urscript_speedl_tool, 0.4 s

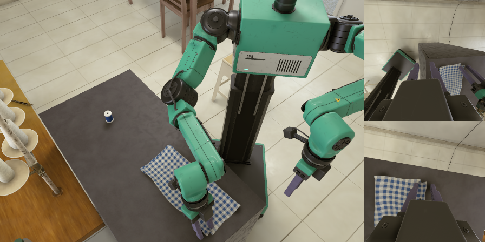R 64 851 270, 21 95 -22, -74 0 -68, 32. L 300 737 346, -11 99 -10, -73 -14 -67, 29. Camera 872, 0 79 62, 100 0 0

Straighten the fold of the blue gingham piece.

speedl(in_tool([0.000, -0.001, 0.015, 0.01, 0.02, 0.00]), a=5) # right
rq_move(154) # right
speedl(in_tool([0.000, 0.000, 0.000, 0.00, 0.00, 0.00]), a=5) # left
rq_move(164) # left
